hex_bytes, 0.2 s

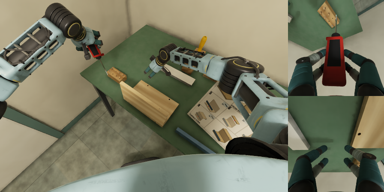R 41 603 534, -33 91 27, -62 0 -78, 40, tips 19 -28 131, 19 28 131, -19 28 131, -19 -28 131. L -240 379 503, -6 79 61, -96 11 -24, 34, tips 19 23 129, 19 -28 131, -19 -25 130, -19 24 131. Base. Head -12 59. Camera 670, 0 86 51, 100 0 0

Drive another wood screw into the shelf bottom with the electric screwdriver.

7FE804800800800800A358008008008008008008008008008008008008859577A288386365BD2D800800800800800800800800800800800800800800800800800
